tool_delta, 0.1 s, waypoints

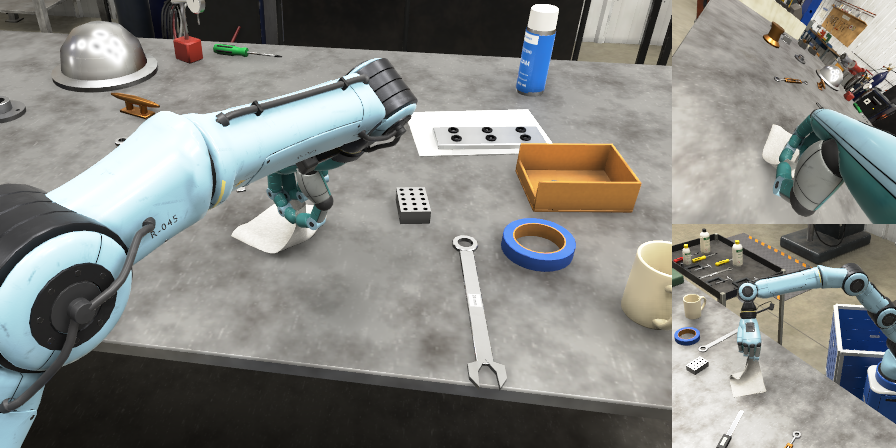R -56 531 755, -1 100 0, -73 -1 69, 0, tips 21 45 127, 23 61 129, 8 54 74, -12 51 67, -26 50 60. Camera 1500, 0 58 82, 100 0 0

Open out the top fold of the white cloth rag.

R497465550501500514500t503520488i504481486m500500500r500500500l501500500
